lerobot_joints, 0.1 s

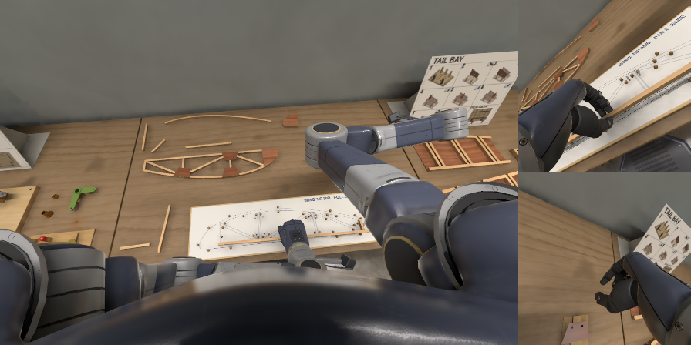R joints -1 60 86 86 -27 -73 -63, 467 -523 152, 0 0 -100, 91 -42 0, 6, tips 15 32 124, 16 62 126, 6 44 75, -10 40 66, -21 39 60. L joints -76 10 -20 91 -35 -100 89, 179 -131 61, 1 -1 -100, -100 1 -1, 4, tips 15 -37 124, 23 -56 125, 6 -56 125, -10 -43 56, -22 -42 50. Torso joints 735. Base. Head -6 63. Camera 95 -9 716, 45 -4 -89, -10 -100 0
{"right_j1.pos": -0.7, "right_j2.pos": 59.8, "right_j3.pos": 85.9, "right_j4.pos": 85.6, "right_j5.pos": -27.1, "right_j6.pos": -72.7, "right_j7.pos": -63.1, "right_grip.pos": 6, "right_thumb_x.pos": 15.0, "right_thumb_y.pos": 31.9, "right_thumb_z.pos": 124.0, "right_index_x.pos": 15.7, "right_index_y.pos": 62.4, "right_index_z.pos": 125.8, "right_middle_x.pos": 5.9, "right_middle_y.pos": 43.7, "right_middle_z.pos": 74.6, "right_ring_x.pos": -9.6, "right_ring_y.pos": 40.2, "right_ring_z.pos": 65.8, "right_little_x.pos": -21.2, "right_little_y.pos": 39.1, "right_little_z.pos": 59.6, "left_j1.pos": -76.1, "left_j2.pos": 9.8, "left_j3.pos": -19.7, "left_j4.pos": 90.5, "left_j5.pos": -34.9, "left_j6.pos": -100.5, "left_j7.pos": 88.6, "left_grip.pos": 4, "left_thumb_x.pos": 14.7, "left_thumb_y.pos": -37.0, "left_thumb_z.pos": 123.9, "left_index_x.pos": 23.3, "left_index_y.pos": -55.9, "left_index_z.pos": 125.0, "left_middle_x.pos": 6.4, "left_middle_y.pos": -56.1, "left_middle_z.pos": 125.1, "left_ring_x.pos": -9.9, "left_ring_y.pos": -43.4, "left_ring_z.pos": 55.7, "left_little_x.pos": -21.8, "left_little_y.pos": -41.8, "left_little_z.pos": 50.5, "t1.pos": 734.9, "forward.pos": 0.0, "left.pos": 0.0, "turn_left.pos": 0.0, "pan.pos": -5.7, "tilt.pos": 63.0}

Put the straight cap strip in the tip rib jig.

{"right_j1.pos": -0.6, "right_j2.pos": 59.9, "right_j3.pos": 85.9, "right_j4.pos": 85.6, "right_j5.pos": -27.1, "right_j6.pos": -72.7, "right_j7.pos": -63.1, "right_grip.pos": 6, "right_thumb_x.pos": 15.0, "right_thumb_y.pos": 31.7, "right_thumb_z.pos": 124.0, "right_index_x.pos": 15.3, "right_index_y.pos": 61.7, "right_index_z.pos": 125.8, "right_middle_x.pos": 5.8, "right_middle_y.pos": 43.7, "right_middle_z.pos": 74.8, "right_ring_x.pos": -9.7, "right_ring_y.pos": 40.4, "right_ring_z.pos": 65.4, "right_little_x.pos": -21.2, "right_little_y.pos": 39.1, "right_little_z.pos": 59.5, "left_j1.pos": -76.0, "left_j2.pos": 9.6, "left_j3.pos": -19.8, "left_j4.pos": 90.4, "left_j5.pos": -34.8, "left_j6.pos": -99.9, "left_j7.pos": 88.9, "left_grip.pos": 0, "left_thumb_x.pos": 16.0, "left_thumb_y.pos": -44.8, "left_thumb_z.pos": 122.1, "left_index_x.pos": 23.2, "left_index_y.pos": -52.5, "left_index_z.pos": 124.3, "left_middle_x.pos": 5.9, "left_middle_y.pos": -52.7, "left_middle_z.pos": 123.7, "left_ring_x.pos": -10.1, "left_ring_y.pos": -42.7, "left_ring_z.pos": 55.9, "left_little_x.pos": -21.5, "left_little_y.pos": -41.7, "left_little_z.pos": 50.5, "t1.pos": 734.9, "forward.pos": -0.1, "left.pos": -0.1, "turn_left.pos": 0.0, "pan.pos": -5.7, "tilt.pos": 62.9}
